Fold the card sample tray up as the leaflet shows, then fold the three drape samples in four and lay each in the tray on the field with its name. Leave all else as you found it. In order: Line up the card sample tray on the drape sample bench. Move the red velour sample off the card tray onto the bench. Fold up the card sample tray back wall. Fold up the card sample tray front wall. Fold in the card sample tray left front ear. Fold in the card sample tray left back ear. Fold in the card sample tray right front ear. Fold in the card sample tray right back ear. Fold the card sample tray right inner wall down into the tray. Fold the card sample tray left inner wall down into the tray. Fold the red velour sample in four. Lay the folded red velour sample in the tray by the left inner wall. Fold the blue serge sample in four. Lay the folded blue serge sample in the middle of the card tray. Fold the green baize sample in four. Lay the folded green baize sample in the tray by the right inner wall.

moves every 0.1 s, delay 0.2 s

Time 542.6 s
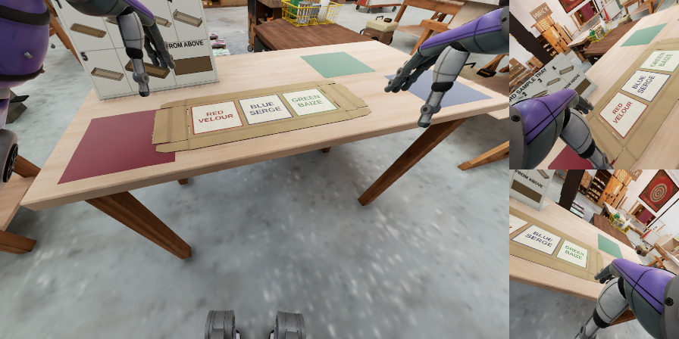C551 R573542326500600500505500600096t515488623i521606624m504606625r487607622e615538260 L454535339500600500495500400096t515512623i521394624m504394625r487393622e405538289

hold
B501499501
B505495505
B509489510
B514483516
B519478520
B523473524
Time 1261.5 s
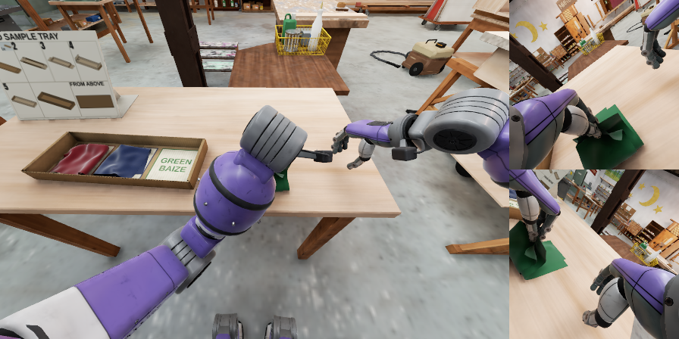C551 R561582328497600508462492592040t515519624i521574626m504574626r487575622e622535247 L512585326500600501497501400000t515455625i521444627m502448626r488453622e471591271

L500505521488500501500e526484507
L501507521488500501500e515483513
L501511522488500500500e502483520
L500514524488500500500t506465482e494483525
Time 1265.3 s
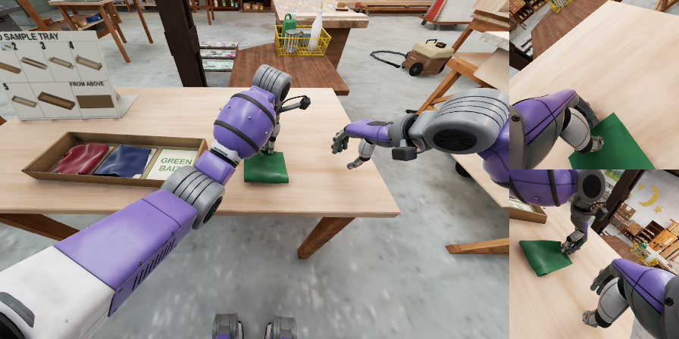C551 R561582328497600508462492592040t515519624i521574626m504574626r487575622e622535247 L515599355499595467497467406022t515472624i521435625m504435626r488434621e471570292

L503500515515500499500e485502502
L502500514514500499500e485502502
L498492508512500500500e485504500
L492484501511500500500
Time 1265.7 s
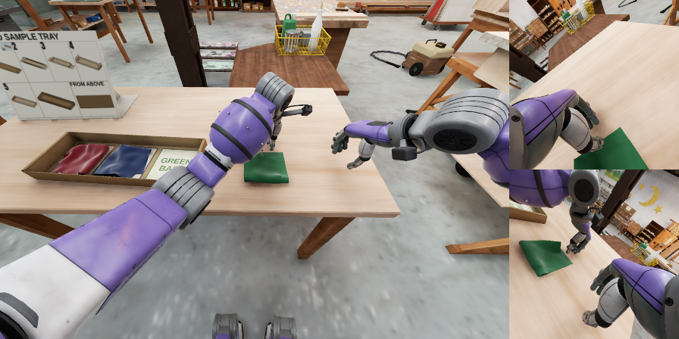C551 R561582328497600508462492592040t515519624i521574626m504574626r487575622e622535247 L516600361499599485497485401022t515472624i521435625m504435626r488434621e466571292

L489480497510500500500
L487479497509500499500
L480481493507500500500e476505498
L472483488506500500500e464501500
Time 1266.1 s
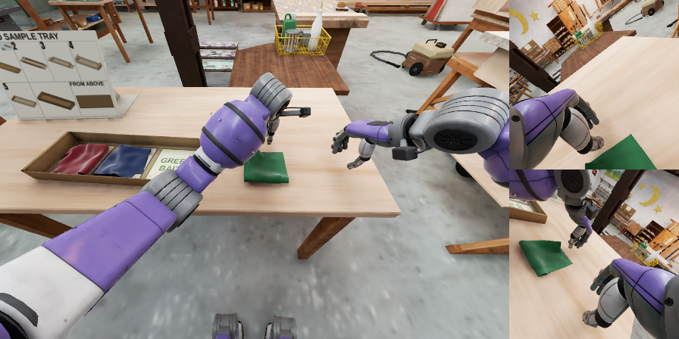C551 R561582328497600508462492592040t515519624i521574626m504574626r487575622e622535247 L512592362500600502497502400022t515472624i521435625m504435626r488434621e458574292

L467482485505500500500e455496501
L466481484504500500500e456494499
L466481483504500500500e463497496
L469483484504500500500
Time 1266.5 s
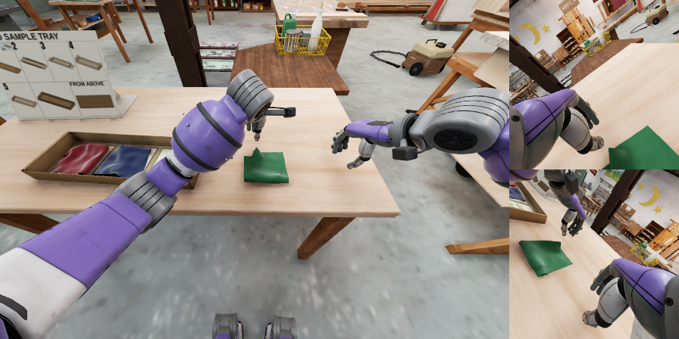C551 R561582328497600508462492592040t515519624i521574626m504574626r487575622e623535247 L500584357500599510497510401022t515472624i521435625m504435626r488434621e442573292

L480490491
L492496497
hold
hold
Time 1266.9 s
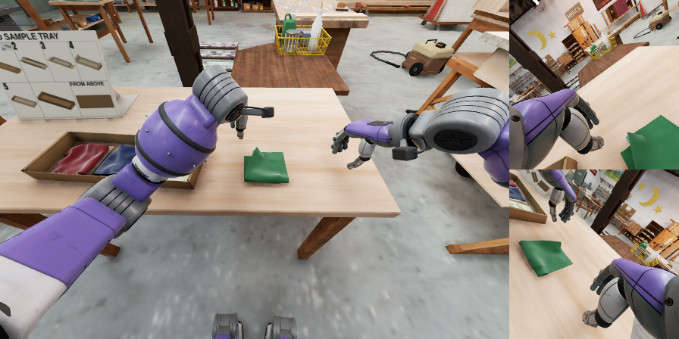C551 R561582328497600508462492592040t515519624i521574626m504574626r487575622e623535247 L491580353500599514497514401022t515472624i521435625m504435626r488434621e434574289

L500500500
hold
R496501503500496500500t500495500i500505500m500505500r500505500 L494499498500502500500
R490504507499490499500 L483498495501505500500
R485506510499485498500 L473497492502507500500
